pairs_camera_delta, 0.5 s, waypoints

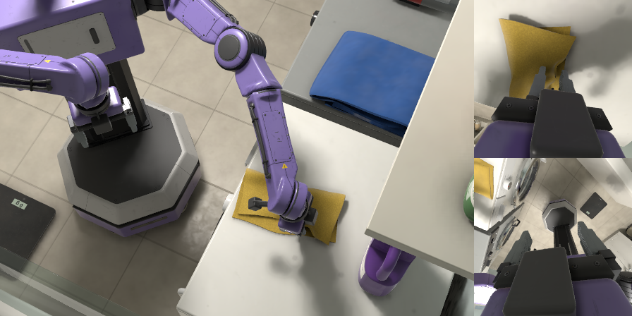R -267 -55 1302, 3 42 91, -94 32 -11, 94. L 154 152 1482, 24 34 91, -34 91 -25, 30. Camera 1448, -3 -42 -91

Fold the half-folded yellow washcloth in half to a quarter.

L: position x=-18 y=-10 z=-34 rotation rx=+0.1 ry=+0.0 rz=+5.1 grip=+20
